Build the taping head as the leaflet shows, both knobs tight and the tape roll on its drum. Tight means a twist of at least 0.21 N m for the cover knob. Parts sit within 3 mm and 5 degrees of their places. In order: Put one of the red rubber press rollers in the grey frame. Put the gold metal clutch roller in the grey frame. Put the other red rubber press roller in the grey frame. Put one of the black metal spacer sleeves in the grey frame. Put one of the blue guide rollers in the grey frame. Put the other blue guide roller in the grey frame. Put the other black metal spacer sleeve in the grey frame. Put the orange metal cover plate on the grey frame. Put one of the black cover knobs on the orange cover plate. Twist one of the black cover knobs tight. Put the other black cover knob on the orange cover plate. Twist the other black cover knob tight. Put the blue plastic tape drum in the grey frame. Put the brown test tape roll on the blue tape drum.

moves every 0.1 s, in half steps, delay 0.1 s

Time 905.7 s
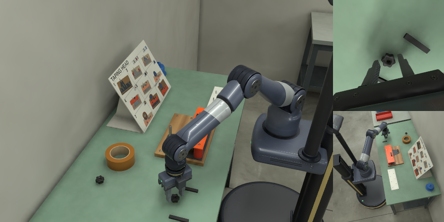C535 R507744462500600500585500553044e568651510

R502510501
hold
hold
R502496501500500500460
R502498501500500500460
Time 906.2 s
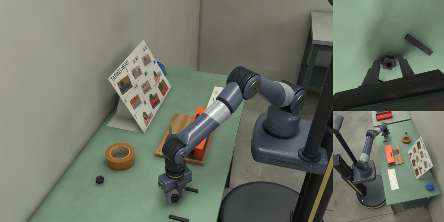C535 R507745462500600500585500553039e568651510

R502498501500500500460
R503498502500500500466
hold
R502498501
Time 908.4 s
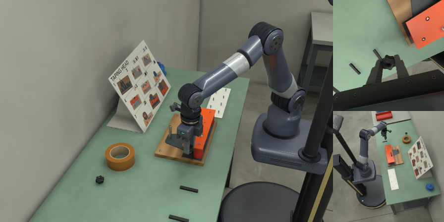C535 R523713497500600500546500589030e589619536

R537498584500464500500
R537498584502464501500
R538498582502464501500
R538500582500464500500
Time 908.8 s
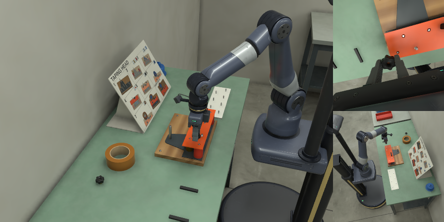C535 R531712515500600499520501598030e598613545

R535500579500464500500
R527498561502472501500
R520498543502482501500
R511498521
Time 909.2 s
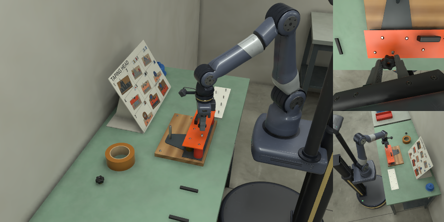C535 R537713528500600499499501600030e605610551

R502498507501498498500
hold
hold
R502512501
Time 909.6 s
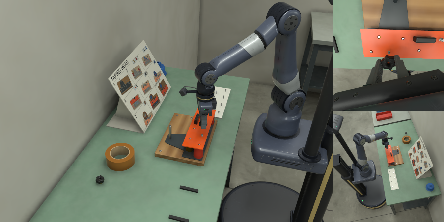C535 R537712529500600500498500600030e605610551

R502524501
R500530503
R500530503499500502500
R499528502
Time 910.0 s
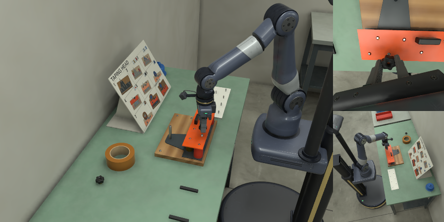C535 R537719529500600500498500600030e602611550

R500522500
R502516501
R502510501
R502508501
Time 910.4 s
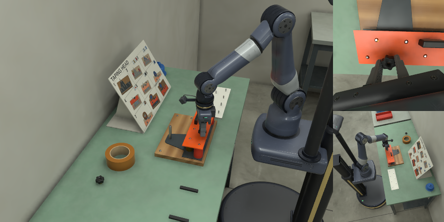C535 R537723529500600500498500600030e600612549

R502508501
hold
hold
R502504501500546500500
R502502501498592499500
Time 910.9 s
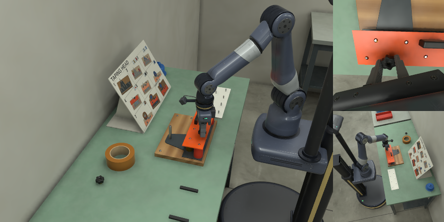C535 R537723529500600500501500600030e600612549

R502502501498610499500
R502502501498608499500
R502502501498608499500
R502502501498608499500
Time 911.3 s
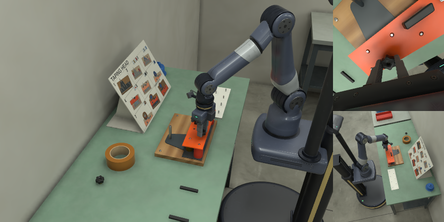C535 R537723529500600500573500568030e600612549

R502502501498610499500
R502502501498610499500
R502502501497612498500
R502502501497610498500
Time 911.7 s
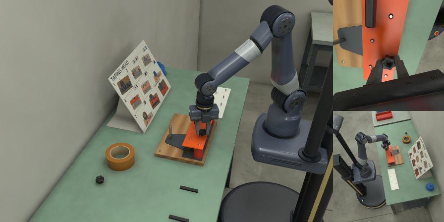C535 R537723529499600500600501493030e600612549

R502502501498610499500
R502502501498610499500
R502502501497610498500
R502502501497612498500
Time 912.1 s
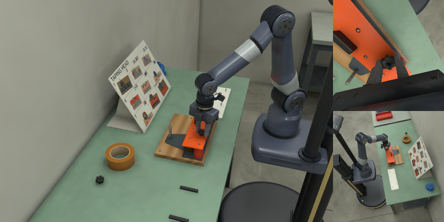C535 R537723529499600501562501422030e600612549

R502502501497610498500
R502502501497612498500
R502502501497612498500
R502502501496608499500
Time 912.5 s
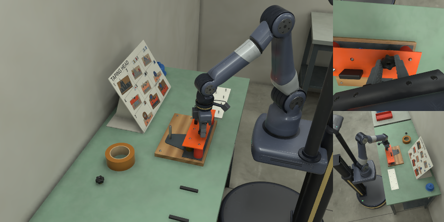C535 R537723529500600501485501401030e599612549

R502502501497612500500
R502502501497610500500
R502502501497612500500
R502502501497612500500
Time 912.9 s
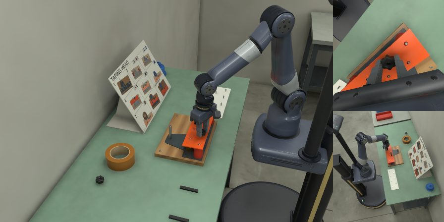C535 R537723529500600501412500452030e599612549

R502502501497610500500
R502502501497610500500
R502502501498612499500
R502502501498608499500
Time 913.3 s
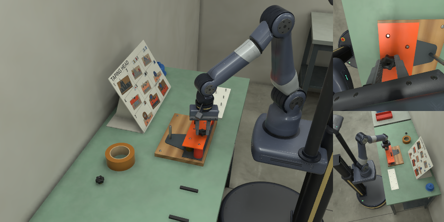C535 R537723529500600500403500523030e599612549

R502502501498608499500
R502502501498604499510
R502502501498566499506
R502502501497526500500
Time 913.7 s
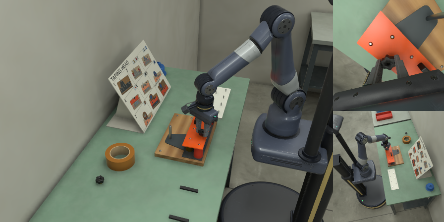C535 R537724529500600501445499583034e599612549

hold
R502498501500492500500
R502498501500454500500
R502498501500414500500
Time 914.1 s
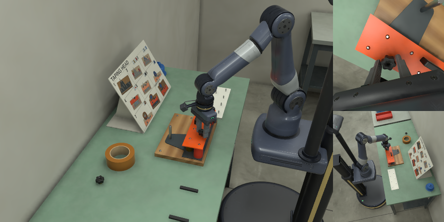C535 R537724529500600500443500582036e599612549

R502498501500394500500
R502500501500390500500
R502500501499392502500
R502498501500390503500
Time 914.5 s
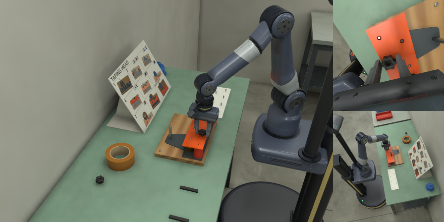C535 R537724529501600500402501519036e599612549

R500498503500390503500
R502500501502388501500
R502500501500390500500
R502498501500390500500
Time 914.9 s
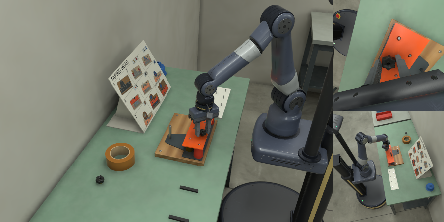C535 R537724529500600500420500439036e599612549

R500498503502392501500
R502500501500392503500
R502500501499390502500
R502498501500390500500
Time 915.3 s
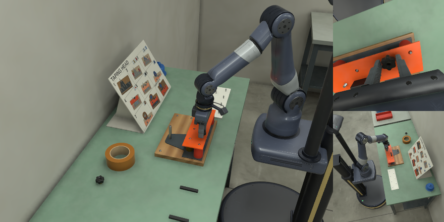C535 R537724529500600500490500401036e600612549

R502498501502392501500
R502500501502390501500
R500500503502390501500
R500500503500390500500
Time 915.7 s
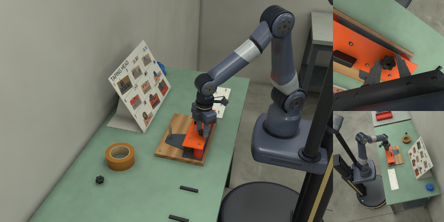C535 R537724529500600500566500425036e599612549

R502498501499392502500
R502498501500392503500
R502498501502392501500
R502500501502392501500
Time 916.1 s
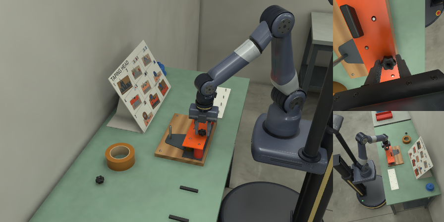C535 R537724529500600500600500497036e599612549

R502500501499390502500
R502498501499392502500
R500498503502392501500
R502500501502398501500
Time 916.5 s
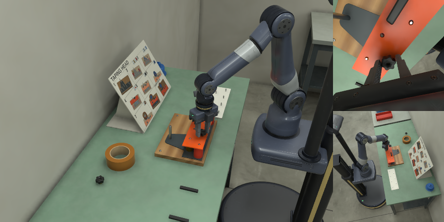C535 R537724529500600499570500572036e599612549

R502500501500438500500
R502498501500478500500
hold
hold
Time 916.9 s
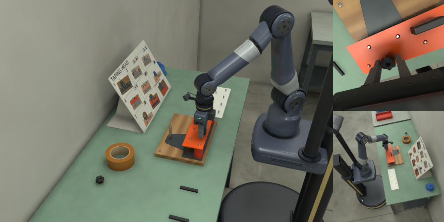C535 R537724529501600500537500593036e599612549

R502500501499500502464
hold
hold
hold
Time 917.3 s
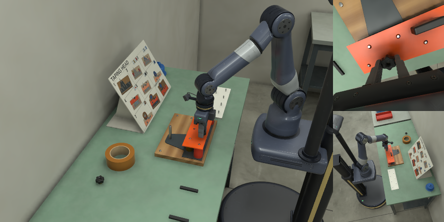C535 R537724529500600500537500593031e600612549

R500498503500508500500
R500500503500546500500
R500500503498588499500
R500500503498606499500
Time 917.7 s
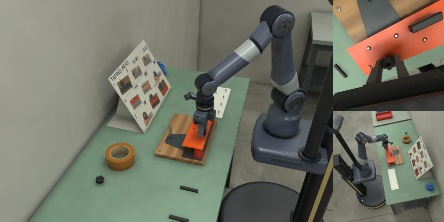C535 R537724529500600500558500582031e599612549

R500500503498610499500
R500500503498608499500
R500500503498608499500
R500500503498612499500
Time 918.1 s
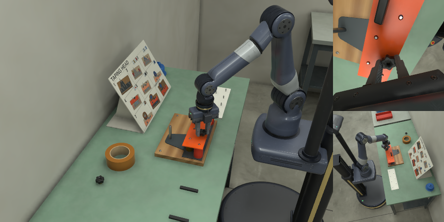C535 R537724529500600500599500513031e599612549

R500500503500610497500
R500500503500608497500
R500500503498610499500
R500498503498610499500
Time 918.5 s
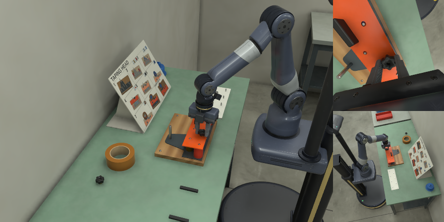C535 R537724529500600500577500436031e599612549

R500500503498608499500
R500500503498610499500
R500500503497608498500
R500500503497610498500
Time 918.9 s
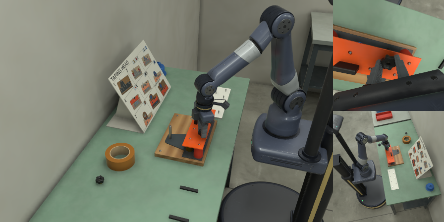C535 R537724529500600501494501400031e599612549

R500498503498608499500
R502498501497608500500
R502498501497610500500
R502498501498610499500
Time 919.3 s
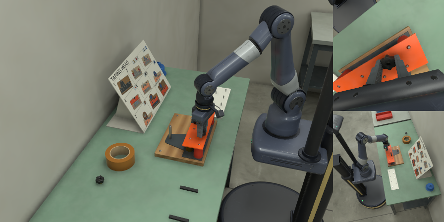C535 R537724529500600501431500428031e599612549

R502498501497610500500
R502498501497610500500
R502498501498608499500
R502498501498608499500
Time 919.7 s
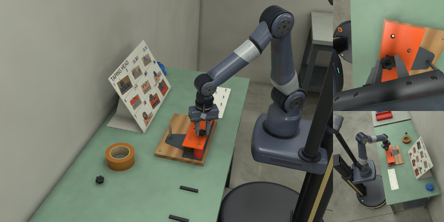C535 R537724529500600500400500502031e599612549

R502498501498610499500
R502498501498610499500
R502500501498600499510
R502498501498564499506
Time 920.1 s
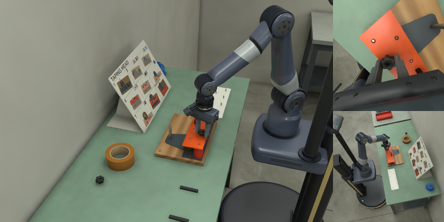C535 R537724529500600500433500575031e599612549

hold
hold
R502500501500492500500
R502500501500456500500
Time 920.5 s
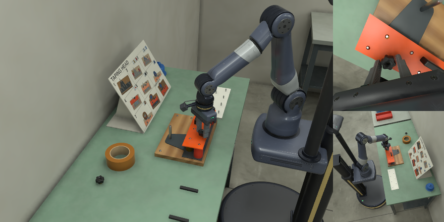C535 R537724529500600499448500586037e599612549

R500500500502414501500
R499500502502396501500
R502498501500394500500
R502498501500392500500
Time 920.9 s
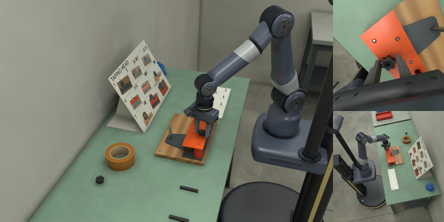C535 R537724529500600500405500530037e599612549

R502498501499392502500
R502500501499394502500
R500500503500390503500
R500500503502394501500
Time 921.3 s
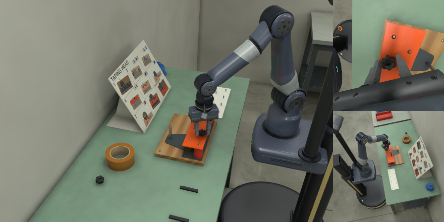C535 R537724529500600500408500460037e599612549

R502498501502392501500
R502498501500394500500
R502498501500394500500
R502500501499394502500
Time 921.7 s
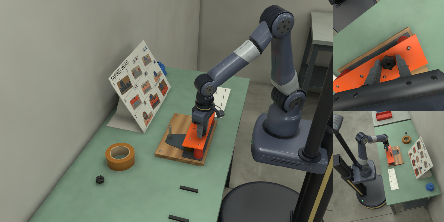C535 R537724529500600500466500406037e599612549

R502500501500392503500
R502498501502392501500
R502498501502394501500
R500500503500392500500
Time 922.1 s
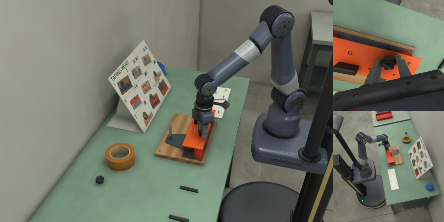C535 R537724529500600500544500410037e599612549

R500500503500392500500
R502498501502394501500
R502498501500392503500
R502498501499392502500
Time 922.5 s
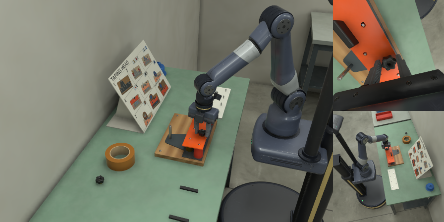C535 R537724529500600500596500471037e599612549

R502500501500394500500
R502500501502392501500
R502500501500392503500
R502498501500390503500
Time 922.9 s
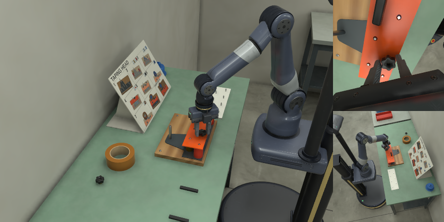C535 R537724529500600500587500549037e599612549

R502498501500400500500
R502498501500438500500
hold
hold
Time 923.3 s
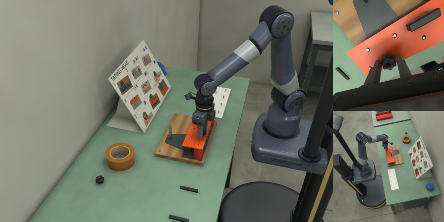C535 R537724529500600500546500589037e599612549

R500500503500500500500
hold
hold
R502498501500500500464
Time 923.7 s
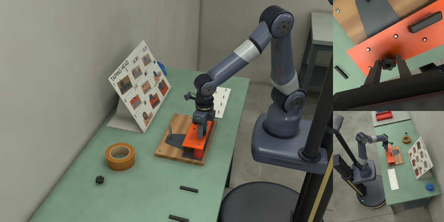C535 R537724529500600500546500589037e599612549

hold
hold
hold
R502498501500508500500
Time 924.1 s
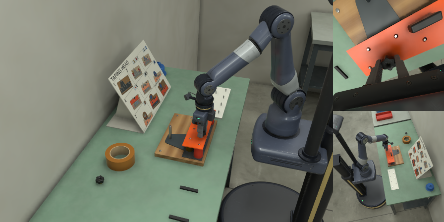C535 R537724529500600500546500589031e599612549

R502498501500546500500
R502498501500586500500
R502500501498604499500
R502500501498606499500
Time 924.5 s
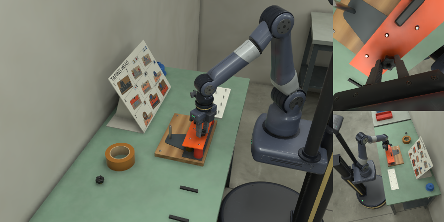C535 R537724529500600500585500553031e599612549

R502498501498606499500
R502498501498606499500
R502498501498606499500
R502498501498606499500
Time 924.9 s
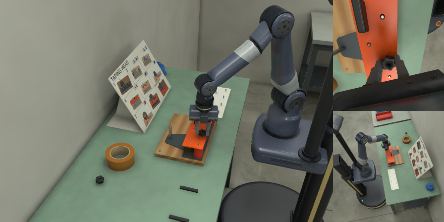C535 R537724529500600500597500476031e599612549

R502498501498610499500
R502498501498610499500
R502498501497608498500
R502500501497608498500
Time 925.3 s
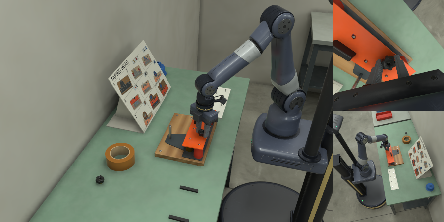C535 R537724529500600501549501413031e599612549

R502500501497608498500
R502500501498608499500
R502500501498608499500
R502500501497608500500
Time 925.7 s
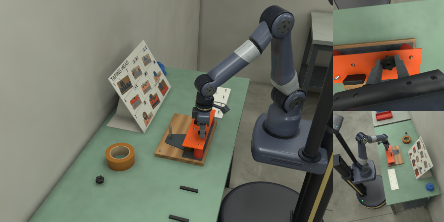C535 R537724529500600501470501404031e599612549

R500500503497608500500
R500500503496604499500
R500500503497608500500
R500500503498608499500
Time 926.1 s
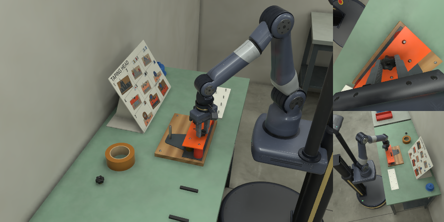C535 R537724529500600500410500456031e599612549

R500500503498608499500
R500500503500608500500
R500500503500608500500
R500500503498608499500
